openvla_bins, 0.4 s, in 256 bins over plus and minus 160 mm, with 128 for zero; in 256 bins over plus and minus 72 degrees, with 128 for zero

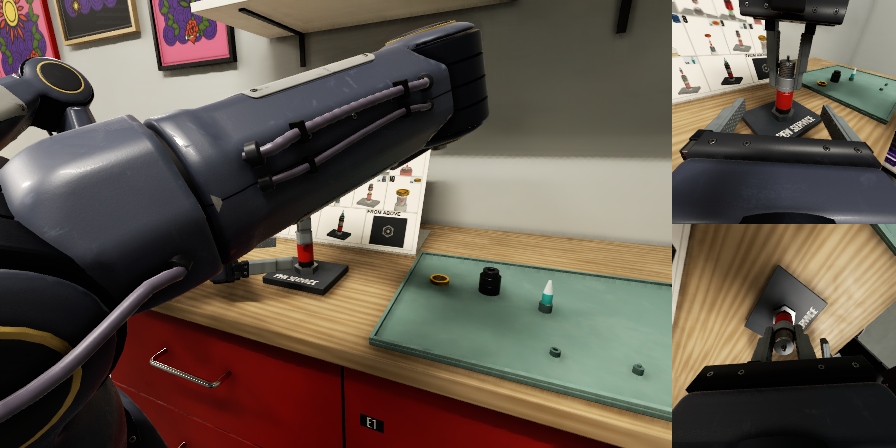R -60 19 636, 3 96 28, 24 27 -93, 29. L -108 51 625, 92 -4 39, 39 26 -89, 110. Base. Camera 288, -3 -96 -29

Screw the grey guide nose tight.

128 128 128 128 131 129 1 128 128 128 128 128 128 255 128 128 128
